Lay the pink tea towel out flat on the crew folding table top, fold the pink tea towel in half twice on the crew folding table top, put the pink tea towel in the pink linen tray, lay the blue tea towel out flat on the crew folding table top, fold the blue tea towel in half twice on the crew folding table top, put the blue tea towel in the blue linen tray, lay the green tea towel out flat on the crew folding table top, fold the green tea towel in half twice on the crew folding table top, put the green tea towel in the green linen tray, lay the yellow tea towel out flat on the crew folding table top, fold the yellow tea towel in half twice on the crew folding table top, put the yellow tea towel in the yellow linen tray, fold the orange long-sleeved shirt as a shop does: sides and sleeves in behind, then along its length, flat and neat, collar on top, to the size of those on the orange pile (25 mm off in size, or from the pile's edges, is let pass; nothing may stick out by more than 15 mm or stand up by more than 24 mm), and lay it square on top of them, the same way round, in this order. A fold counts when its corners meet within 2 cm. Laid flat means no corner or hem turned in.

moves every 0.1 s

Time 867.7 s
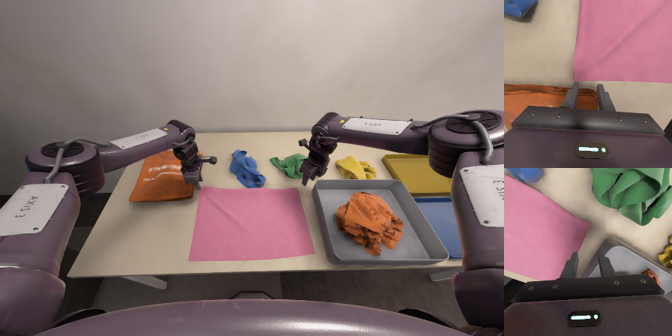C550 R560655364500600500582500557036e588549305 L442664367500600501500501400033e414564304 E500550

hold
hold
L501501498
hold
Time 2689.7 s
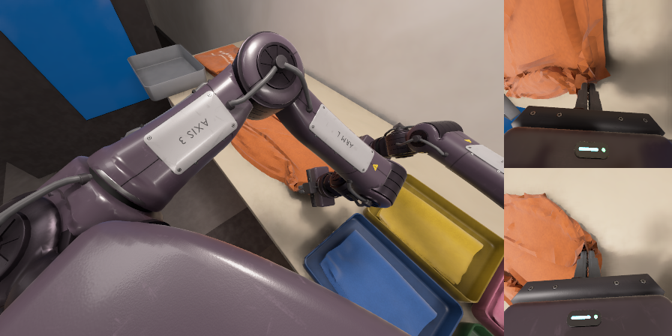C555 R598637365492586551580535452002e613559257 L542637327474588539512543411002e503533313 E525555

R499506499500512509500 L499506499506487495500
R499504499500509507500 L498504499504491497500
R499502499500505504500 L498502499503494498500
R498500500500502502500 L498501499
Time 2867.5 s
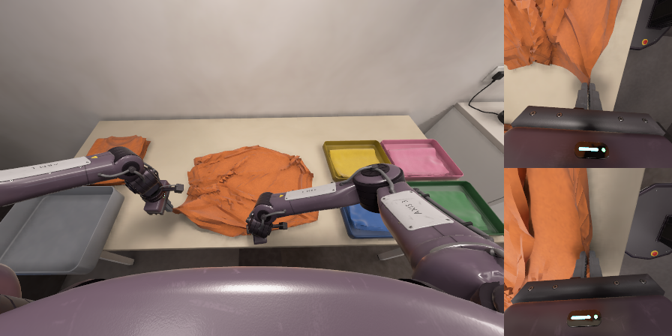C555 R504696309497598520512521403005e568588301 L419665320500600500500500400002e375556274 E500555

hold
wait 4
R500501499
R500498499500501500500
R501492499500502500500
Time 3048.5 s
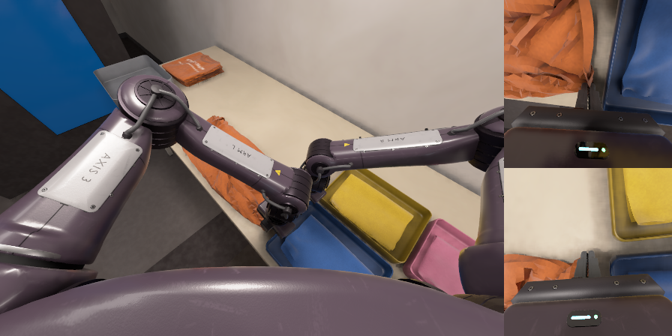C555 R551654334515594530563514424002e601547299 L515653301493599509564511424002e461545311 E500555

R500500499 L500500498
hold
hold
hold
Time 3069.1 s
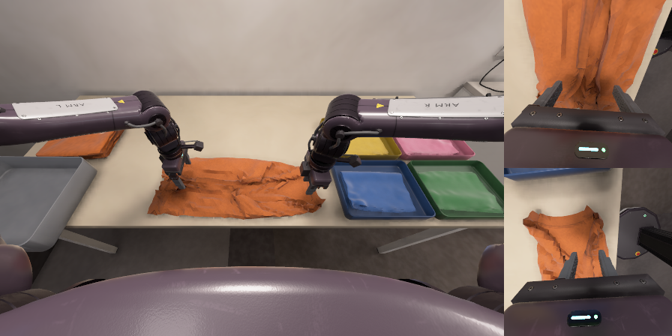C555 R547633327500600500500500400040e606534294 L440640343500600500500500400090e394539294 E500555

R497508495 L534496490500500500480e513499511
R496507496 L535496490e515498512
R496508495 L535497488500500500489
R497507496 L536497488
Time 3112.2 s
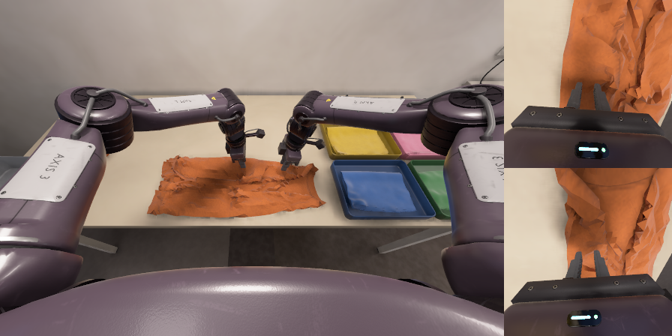C555 R531649358486599500500500400022e585547308 L491648361513599500500500400022e434551313 E500555

R481503479 L500501475
R488508486 L501507485
R496515495 L501515494
R500519499 L500519499
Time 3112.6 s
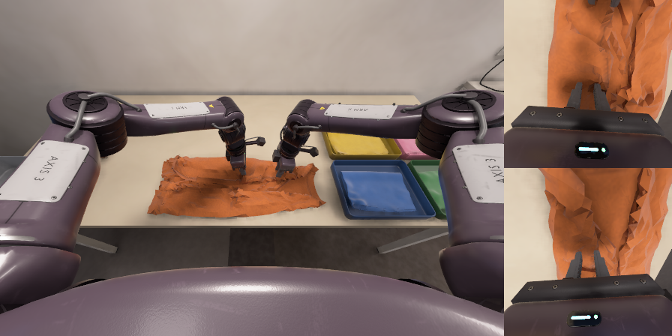C555 R527653354486599500500500400022e585549309 L492652356513599500500500400022e431552313 E500555

R500518500 L500520500
R500518499 L500518499
R500517498 L500517498
R500511498 L500511498
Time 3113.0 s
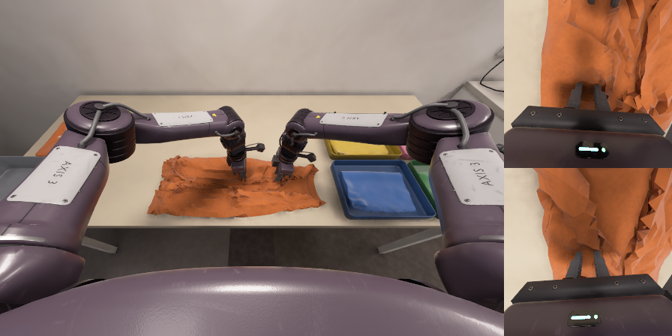C555 R527660354486599500500500400022e583554309 L492659356513599500500500400022e433557312 E500555

R500503498 L500503499
R500493498 L500493499
R500482499 L500482499
R500474500 L499474499
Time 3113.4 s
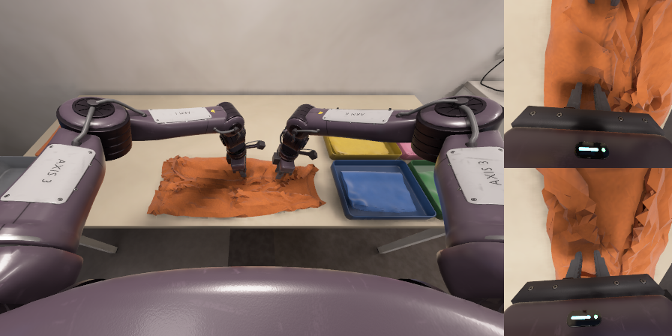C555 R527655354486599500500500400022e584552308 L492654356513599500500500400022e431555312 E500555

R499474498 L499473499e495482499
R499484498e500487500 L499484499
R499495499e497493501
R500500500e498498501 L500501499
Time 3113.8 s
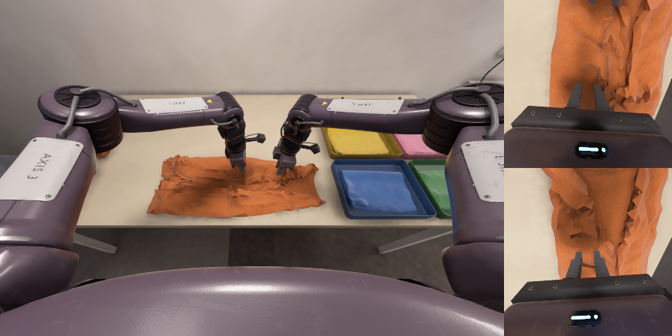C555 R526648354486599500500500400022e585546308 L492648356513599500500500400022e430550313 E500555

Re498501500
hold
hold
hold
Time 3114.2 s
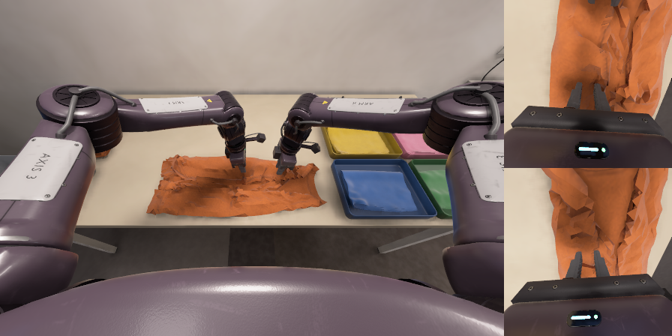C555 R527647354486599500500500400022e585546308 L492647356513599500500500400022e430549312 E500555

hold
R503499498501499499500 L497499499500499500500
R508496496501497499503 L493497498500497500503
R517491493500494499500 L487493498500495501500
R525487491500491498506 L481490498499492502506
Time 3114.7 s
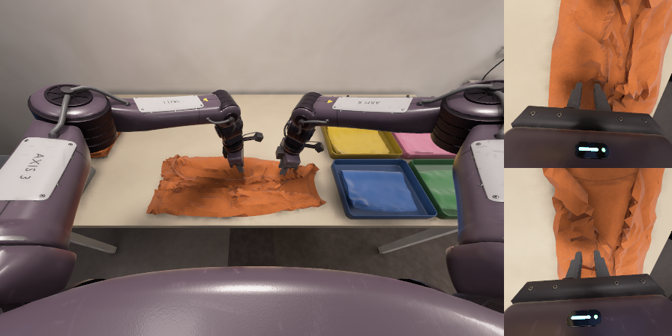C555 R529646353487599500503500400022e589544307 L490646356513599500503500400022e427549312 E500555

R531485490501490497500 L477487497499490503500
R533483489501490497505 L475487496499489503508e484489496
R533483489501489497500 L475486496499489503500
R534483489501489497503 L475486497499489503503
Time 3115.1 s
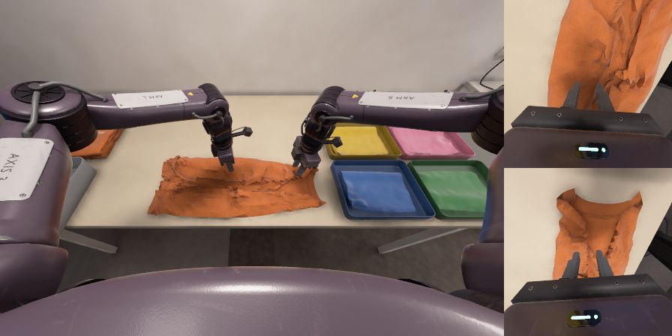C555 R545639349492600500520501402031e598538301 L478641355508600501521499402031e419546310 E500555

R534483488500489497500 L475487496499489503500
R533481489500489497503 L476486496500489503503
R534482489500489497500 L476486496500489503500e488486493
R534483489501489497503e517490480 L476486496499490503503e491482494
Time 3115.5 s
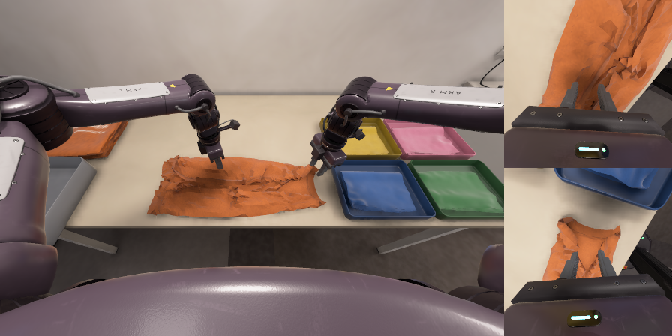C555 R560630344496600499537501407037e607533292 L468634354504600501537500407037e413541307 E500555

R533484489501490497500e515489481 L477487496499490503500e492485494
R528485492501491497500 L480489497499491503500e494487495
R520491494500494498500 L484493498499493502500e497489496
R511495496500496499500 L491496498499496501500e499491497
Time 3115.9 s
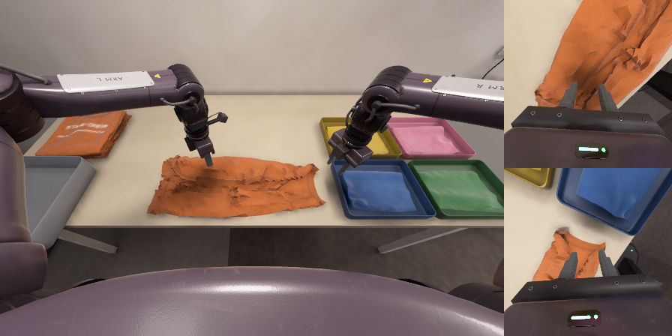C555 R571624341499600500548501412040e613530285 L460629353500600500548500412040e409535304 E500555

L496499499e500495499
R501500499 L499500499
hold
hold
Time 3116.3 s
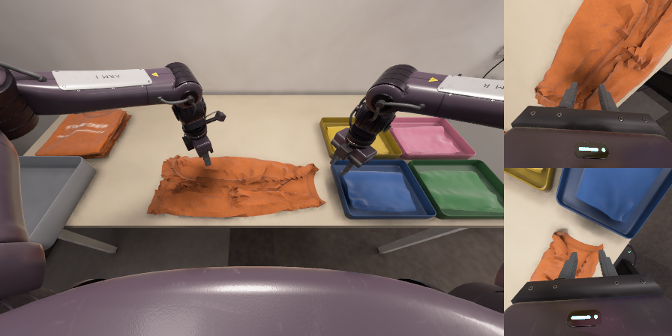C555 R573624340500600500550500413040e614529284 L458628353500600500550500413040e409534304 E500555

R499502498500502499500
R497504497500505499500
R495506496500510500500
R493508495500514500503
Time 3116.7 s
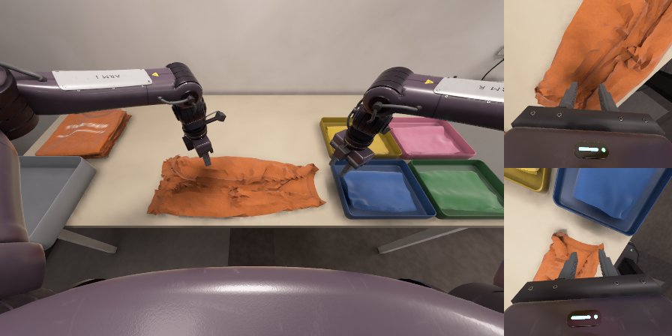C555 R572625340500600500543500410040e614530284 L458628353500600500550500413040e409534304 E500555

R492511493500516500500
R491512492500517500500
R492512492500518500500
R493512493501518500495
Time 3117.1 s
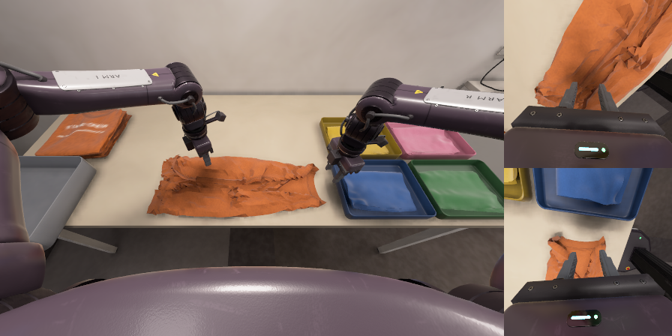C555 R569629337500600500522500402043e614533286 L458628353500600500550500413040e409534304 E500555

R493512493501517500500
R493512493500517501500e497503504
R493512493500517500506
R492511493500517500500
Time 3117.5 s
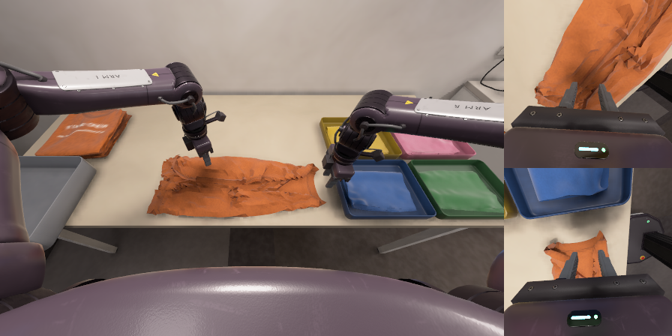C555 R566635334500600500492500400038e613535287 L458628353500600500550500413040e409534304 E500555

R492511493500518500500
R492511493500518500500
R491512493500517500500
R492512494500517500503
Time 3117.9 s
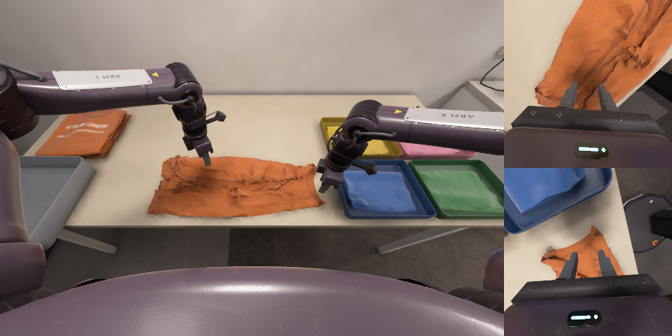C555 R562640332500600500465500406038e612539288 L458628353500600500550500413040e409534304 E500555

R492511493500517500500
R492511493501517500495
R493511493500517500500
R493510494500515500500
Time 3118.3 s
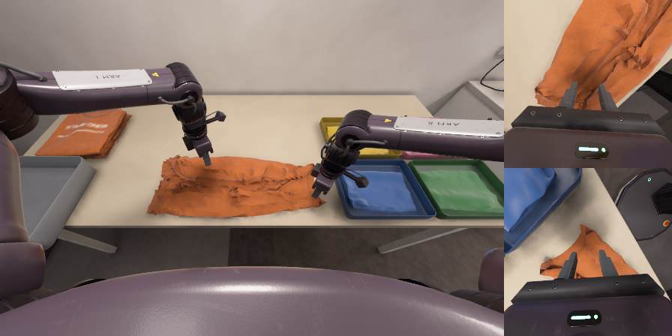C555 R559645329501600500442500419041e612542290 L458628353500600500550500413040e409534304 E500555

R495508496500511500505
R497505496500506500500e498500502
R499502498e499498501
R499501499500501500500e501499500
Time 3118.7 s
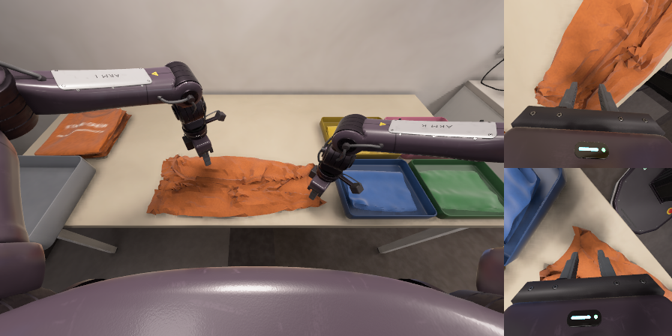C555 R558646328501600500433500425036e611543291 L458628353500600500550500413040e409533304 E500555

R500501499e501499500
Re501499500
hold
hold
hold
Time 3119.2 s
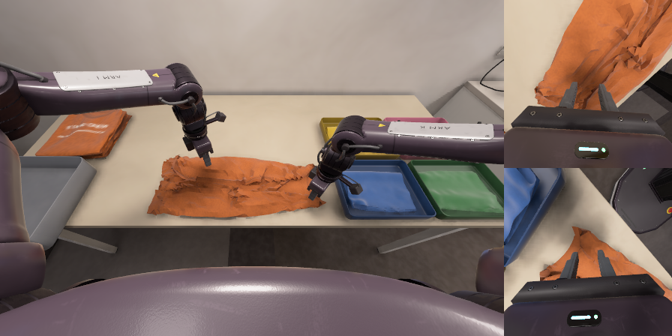C555 R558647328500600500433500426036e611543291 L458629353500600500550500413040e409534304 E500555

R501504499
R504508499500500500503
R506514498500501500500
R507518497
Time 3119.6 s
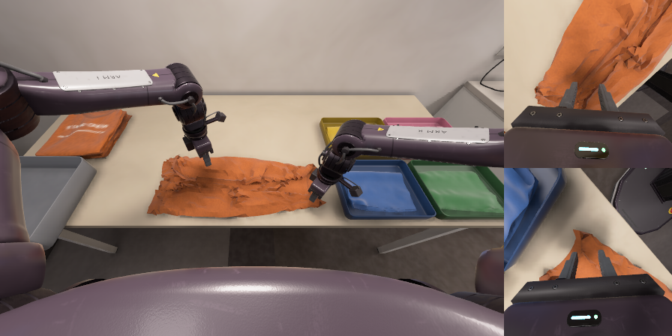C555 R559650328500600499432500426038e611545291 L458629353500600500550500413040e409534304 E500555

R506517497501501500497
R503513499
R501511499
R499509499500500500506
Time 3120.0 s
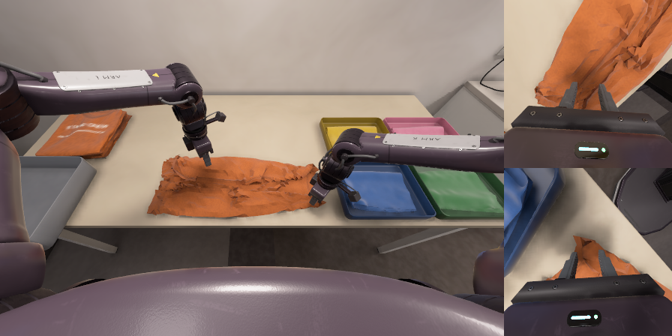C555 R561657327500600500432500427036e611548290 L458629353500600500550500413040e409534304 E500555

R499507499
R500504499
R500502499
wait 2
R500501499500500500495
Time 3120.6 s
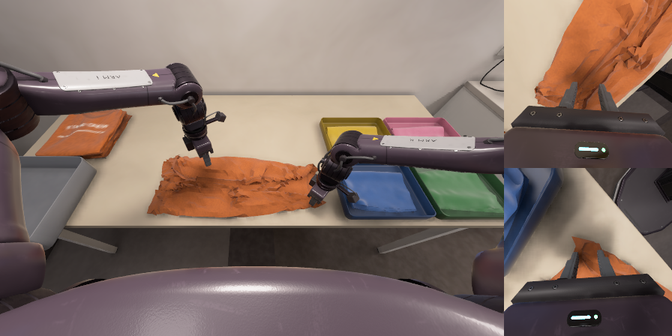C555 R561659327500600500432500427035e611549291 L458629353500600500550500413040e409534304 E500555

hold
hold
hold
R500500499500500500495
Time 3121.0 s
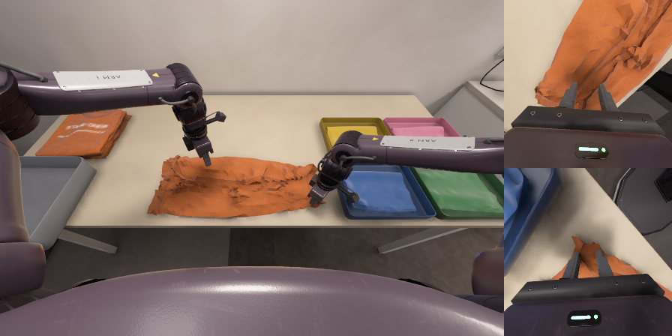C555 R561659327500600500432500427025e611549291 L458629353500600500550500413040e409534304 E500555

hold
R499501499
R499501499500500500495
hold
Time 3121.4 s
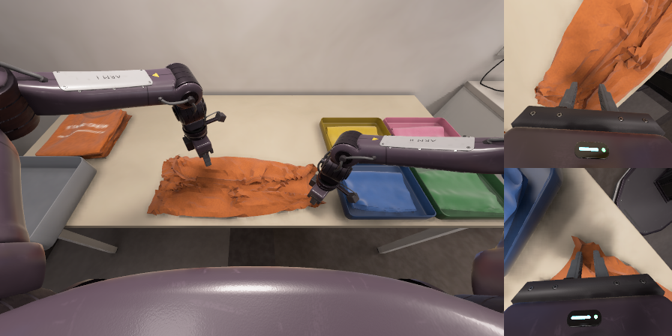C555 R561659327500600500432500427020e611549291 L458629353500600500550500413040e409534304 E500555

R499500499500500500495
hold
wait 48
R499501499500500500495
hold
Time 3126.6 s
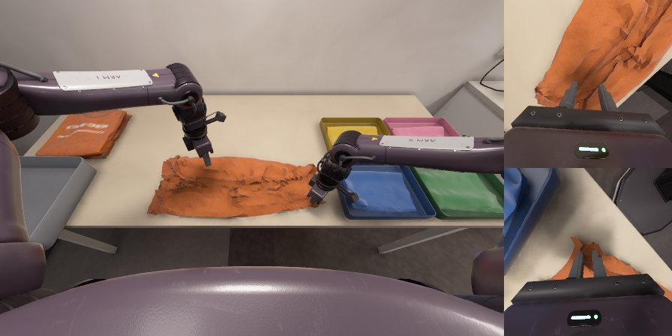C555 R560659327500600500432500427015e611549291 L458629353500600500550500413040e409534304 E500555

R499500498500500500495
hold
hold
R500501500501500500497
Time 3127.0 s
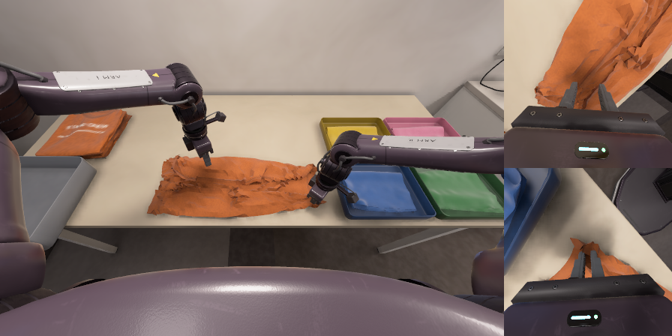C555 R560659327500600500432500427005e611549291 L458629353500600500550500413040e409534304 E500555

R500501499
R500501498500500500500
hold
R499500499500500500495
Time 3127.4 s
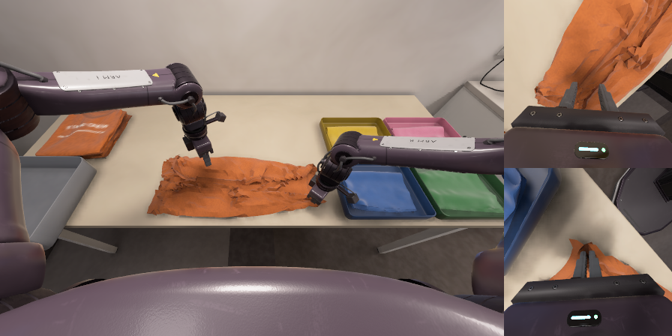C555 R560659327500600500432500427002e611549291 L458629353500600500550500413040e409534304 E500555

hold
R500501499
hold
hold
hold
R499501499
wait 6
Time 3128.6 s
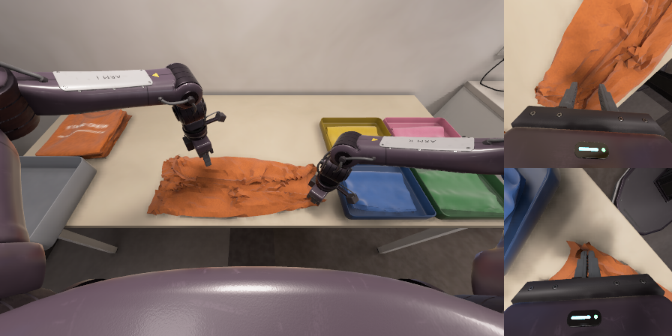C555 R560659326500600500432500427002e611549291 L458629353500600500550500413040e409534304 E500555

R500499499500497500500
R501497498500495500500
R502493497500491500500e501492498
R503490497500486500500
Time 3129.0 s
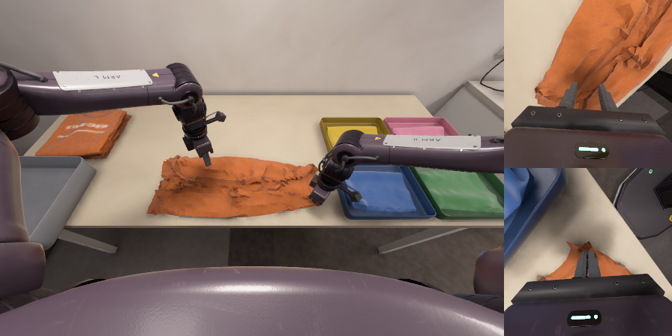C555 R561656326500600500440500420002e611547290 L458628353500600500550500413040e409534304 E500555

R503489498500485500500
R503490497500486500500e505501494
R503493497500489500500e505503494
R502496498500493500500
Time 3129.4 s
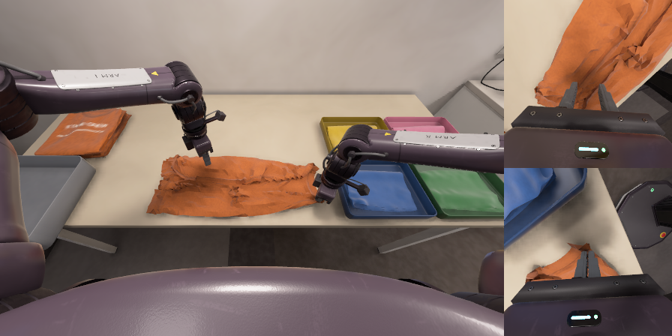C555 R562651325500600500456500410002e614546288 L458627353500600500550500413040e409533304 E500555

hold
R500500499500499499500
hold
hold
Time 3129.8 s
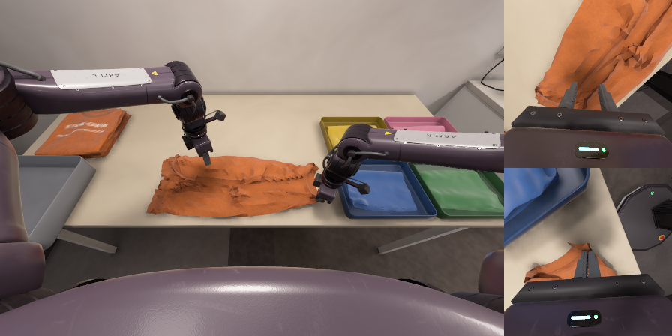C555 R562651325501600500457500410002e614545288 L458628353500600500550500413040e409533304 E500555

hold
hold
R501500499
hold
hold
R500501499
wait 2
R500500499501498500500
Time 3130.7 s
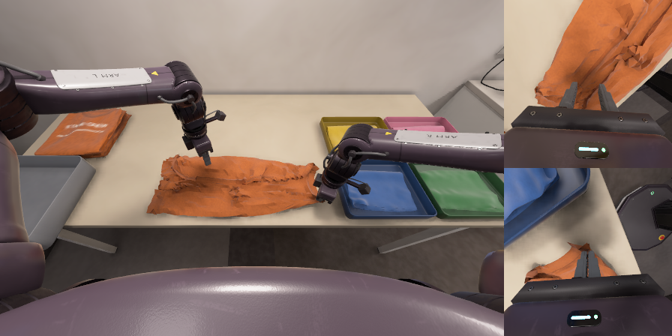C555 R562651325501600500457500410002e614545288 L458628353500600500550500413040e409533304 E500555

R500500498501495500500
R500501496502491500500
R500502494504488499500
R500502494505486499500
